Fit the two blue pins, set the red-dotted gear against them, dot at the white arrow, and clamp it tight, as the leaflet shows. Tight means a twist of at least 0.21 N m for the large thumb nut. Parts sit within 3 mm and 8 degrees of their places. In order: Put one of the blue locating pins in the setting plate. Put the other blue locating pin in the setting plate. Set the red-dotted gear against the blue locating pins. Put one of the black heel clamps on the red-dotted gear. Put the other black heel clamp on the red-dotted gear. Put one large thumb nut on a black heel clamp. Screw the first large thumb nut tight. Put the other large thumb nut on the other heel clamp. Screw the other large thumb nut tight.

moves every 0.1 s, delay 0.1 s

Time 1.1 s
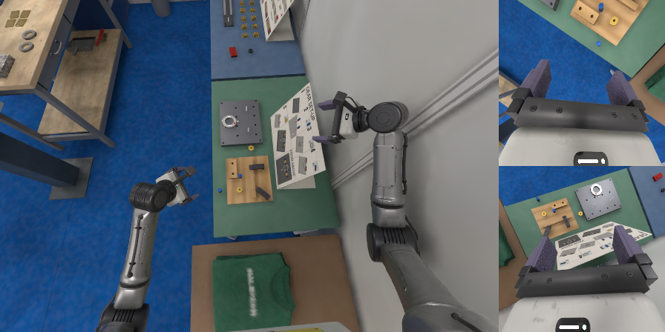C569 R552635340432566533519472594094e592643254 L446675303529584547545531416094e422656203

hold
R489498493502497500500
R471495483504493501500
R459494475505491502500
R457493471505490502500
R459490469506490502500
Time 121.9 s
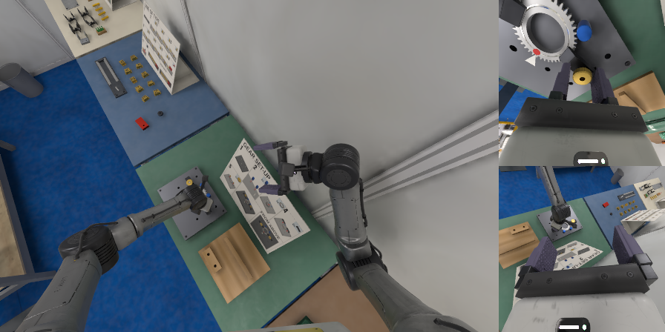C569 R507619295413547516487448585094e576655237 L450732291500600500599500484037e403639243

L500501500500444500500
L500501500500444500500
L500500500500443500500
L501500500500443500500
L501500500500444501500
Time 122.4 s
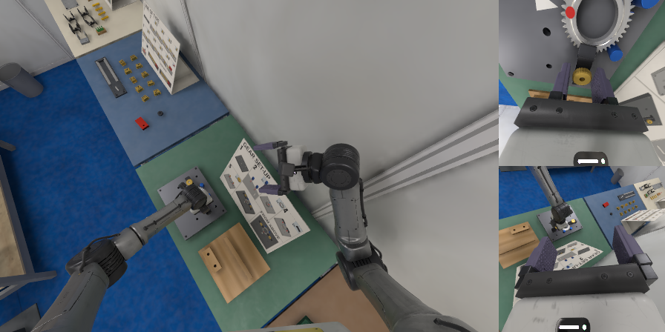C569 R507619295413547516487448585094e576655237 L450732292501600500564500577037e407645235

L500500500500444501500
L500500500500444500500
L500500500500444500500
L500500500500444500500
L500500500500444501500
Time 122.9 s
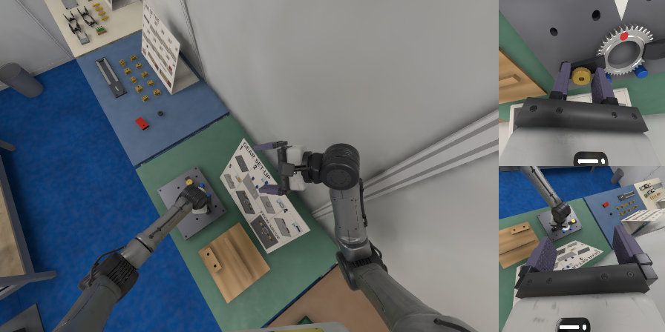C569 R507619295413547516487448585094e576655237 L450732292500600500468500595037e414651227

L500500500500444501500
L501501500500443500500
L500501500500443500500
L500500499500444500500
L500500500500444501500
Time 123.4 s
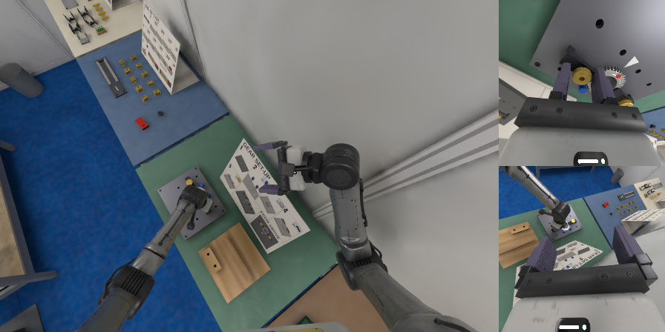C569 R507619295413547516487448585094e576655237 L449732292500600500402500521037e425656220

L501500500500444501500
L501500500500444500500
L500500500500444500500
L500500500500444501500
L501500501500444501500
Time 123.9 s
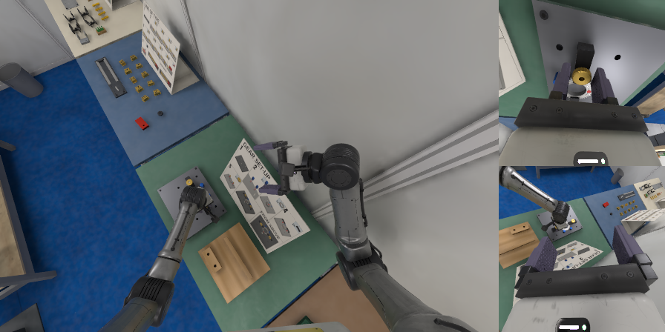C569 R507619295413547516487448585094e576655237 L449732291501600500431500427037e440658215

L501500500500444500500
L500500500500444500500
L500500500500444501500
L500500501500448501500
L500500500500466501500
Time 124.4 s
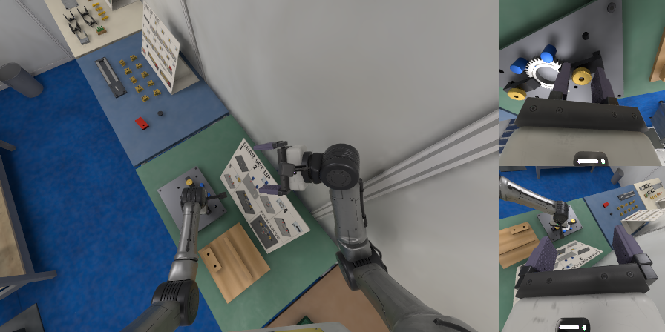C569 R507619295413547516487448585094e576655237 L450732291500600500526500404037e457658215

hold
hold
L500499501500501500463
hold
hold
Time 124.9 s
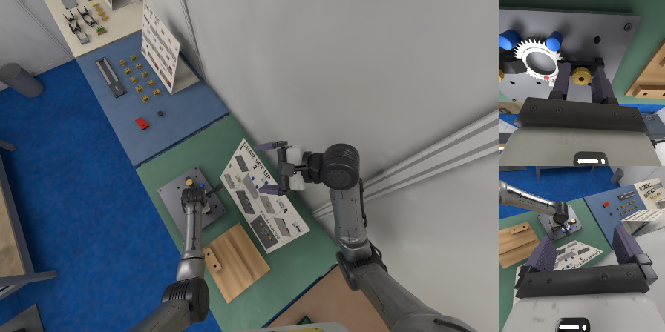C569 R507619295413547516487448585094e576655237 L449732291500600500545500411037e459657216

hold
hold
hold
L500500500500504500500
L500500500500523500500
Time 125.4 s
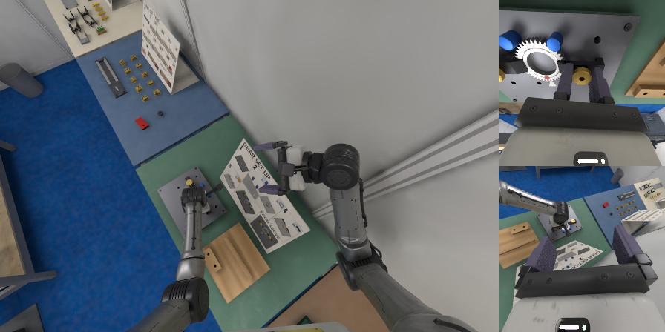C569 R507619295413547516487448585094e576655237 L449732292500600500545500410029e459657216

L500500500500543500500e473503497
L500500500500554500500
L500500500500556500500
L500500500500556500500
L500500500500556499500
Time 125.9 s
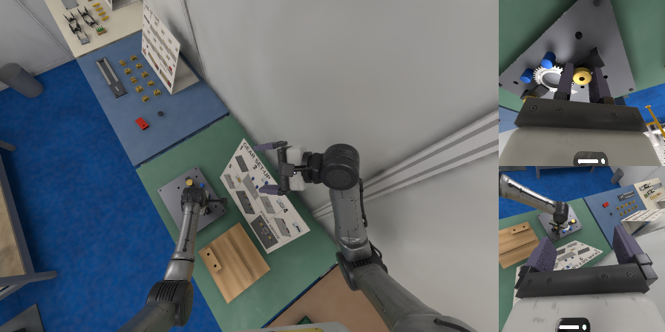C569 R507620295413547516487448585094e576655237 L449732291500600500465500407029e444659215

L500500500500557499500
L500500500500556500500
L500500500501556500500
L500500500500556500500
L500500500500556500500e470493513
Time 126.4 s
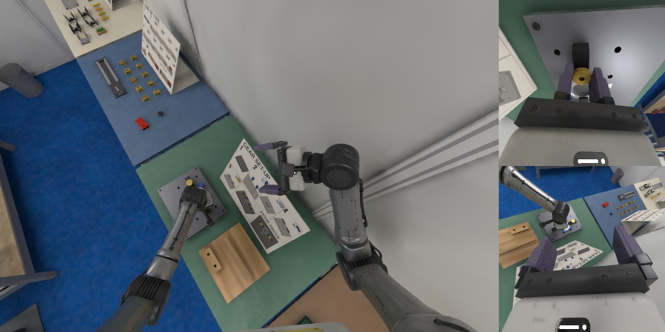C569 R507620295413547516487448585094e576655237 L450732291500600500402500482029e429657218

L500500500500556500500
L500500500500557500500
L500500500500556500500
L500500500500556500500
L500500500500556500500
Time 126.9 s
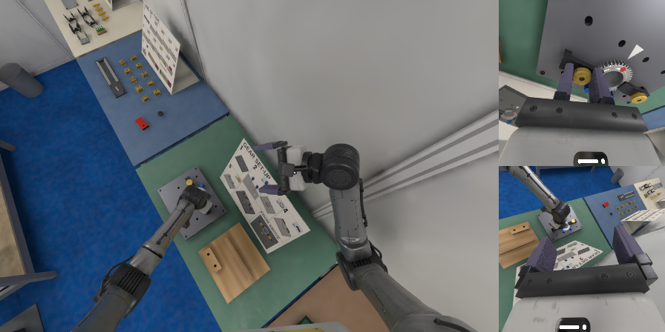C569 R507619295413547516487448585094e576655237 L449732291500600500434500575029e416652225

L500500500500557500500
L500500500500557500500
L500500500500556500500
L500500500500556500500
L500500500500556500500
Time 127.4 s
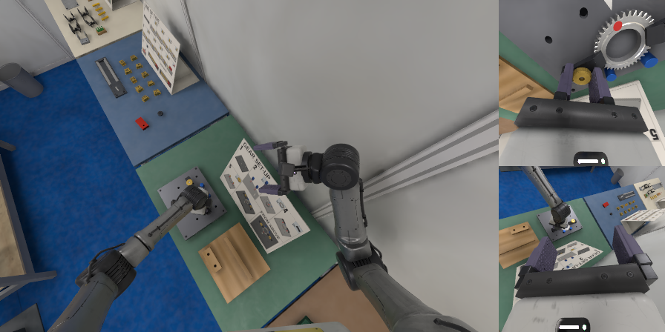C569 R507619295413547516487448584094e576655237 L450732291500600500530500595029e408646234

L500500500500556500500
L500500500500556500500
L500500500500556500500
L500500500500557500500
L500500500500557500500
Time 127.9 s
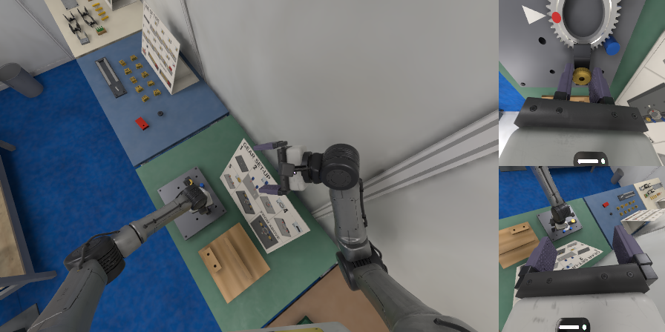C569 R507619295413547516487448584094e576655237 L450732291500600500597500523029e404640242

L500500500500556500500
L500500500500552500500
L500500500500533500500
L499500500500513500500
hold
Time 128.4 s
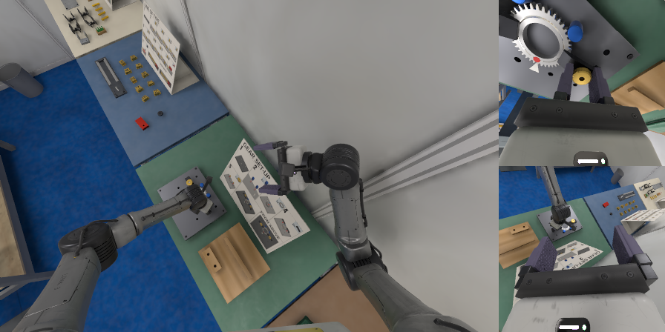C569 R507619295413547516487448584094e576655237 L450732291500600500584500446029e403635248

hold
L499500500500500500510
L499500500500500500508
hold
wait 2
L501500500
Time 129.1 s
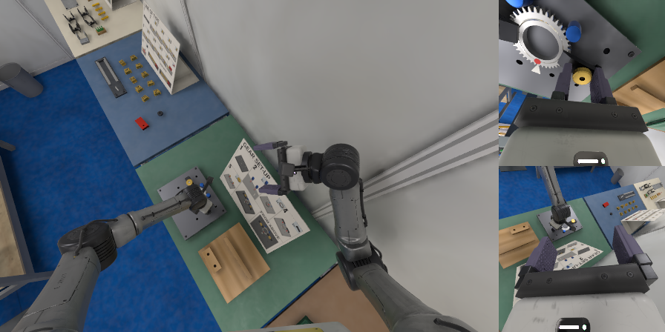C569 R507619295413547516487448585094e576655237 L449732291500600500584500445037e402635248

L501500500500496500500
L501500500500477500500
L500500500500456500500
L501500499500446500500
L500500500500444500500
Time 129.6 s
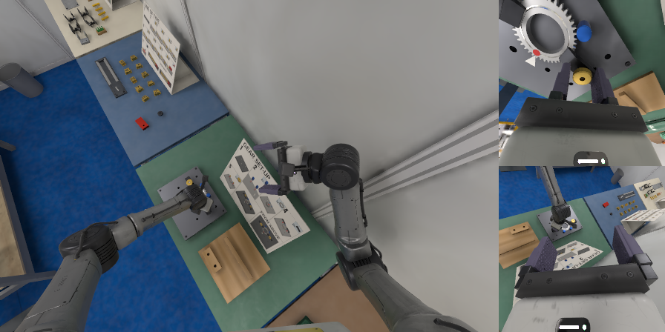C569 R507619295413547516487448585094e576655237 L449732291500600500599500484037e403638244

L500500500500444500500
L500501500500444500500
L500501500500444500500
L501500500500443500500
L500500500500443501500
